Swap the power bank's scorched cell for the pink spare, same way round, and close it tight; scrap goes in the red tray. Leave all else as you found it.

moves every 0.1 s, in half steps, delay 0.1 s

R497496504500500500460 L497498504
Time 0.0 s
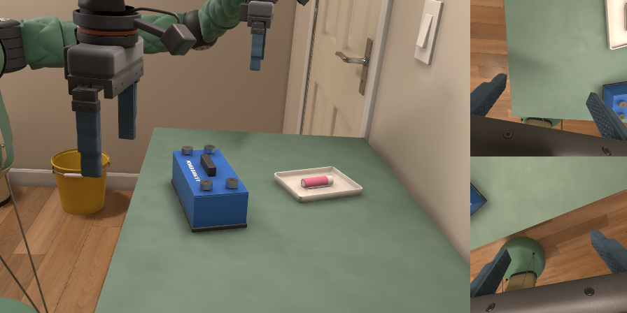C522 R465555386497600499490498400110e348488343 L513552521497600501489501401110e474551628

R500498504500504500460
R503502510500512500460
R508504516500522500460
R512506523500530500460
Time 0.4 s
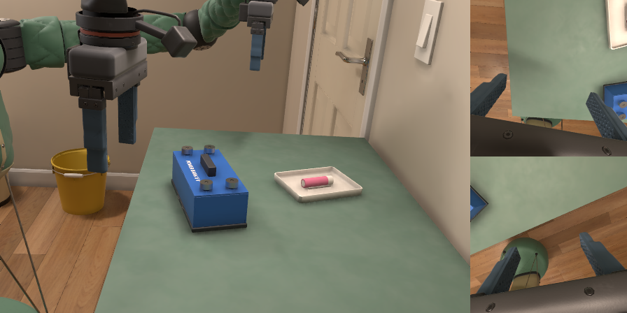C522 R465556388497600499484499401071e348487344 L513552521496600502489501401110e474551628

R516508528500534500470
R514508529500536500500 L498496501
R514508529499538498500
R514510529499536498500
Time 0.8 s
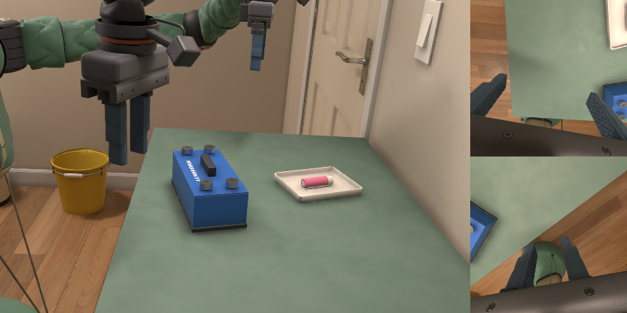C522 R469558394497600500459498409034e353481349 L513552521496600502489501401110e474551628

R514510529500536500500
R515510530500536500500
R514508529500536500500e542484521
R512508528500536500500e542504508
